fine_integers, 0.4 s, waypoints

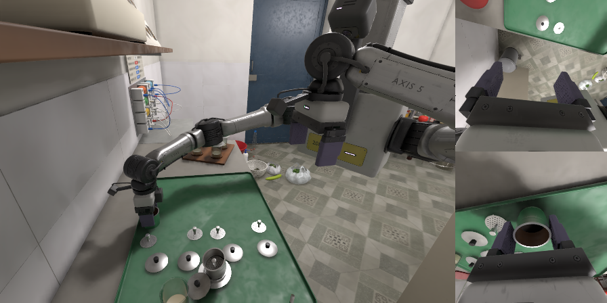R 691 -311 844, 0 0 -100, -56 -83 0, 60. L 475 71 1153, 0 0 -100, -52 -86 0, 94. Base. Camera 877 236 1329, -63 -65 -43, -72 69 2
69084,-31140,84413,-30026,9157,-23,5997,47471,7114,115257,-30266,8398,16,9400,0,0,0

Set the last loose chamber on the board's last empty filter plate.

68968,-31189,84945,-30025,9164,-26,4696,47455,7118,115245,-30264,8396,16,9400,-2,8,-1
